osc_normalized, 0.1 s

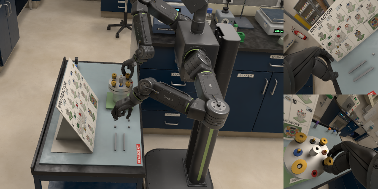R 378 -36 171, 0 0 -100, 75 -66 0, 27, tips 12 20 105, 21 58 105, 6 60 105, -9 36 47, -18 35 43. L 408 371 207, 0 0 -100, -100 0 0, 33, tips 12 -17 104, 20 -62 106, 5 -62 105, -8 -34 55, -18 -33 50. Base. Camera 452 1534 1146, -8 -82 -57, -100 4 8

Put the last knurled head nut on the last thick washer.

[-0.002, 0.005, 0.000, 0.001, 0.003, 0.319, 0.22, 0.000, 0.000, 0.000, 0.000, 0.000, 0.000, 0.000, 0.000, 0.000, 0.000, -0.003, 0.010, 0.000, -0.001, 0.007, 0.000, 0.000, 0.000, 0.000, 0.000, 0.000, 0.20, 0.000, 0.000, 0.000, 0.000, 0.000, 0.000, 0.000, 0.000, 0.000, 0.000, 0.000, 0.000, 0.000, 0.000, 0.000, 0.000, 0.000, 0.000]
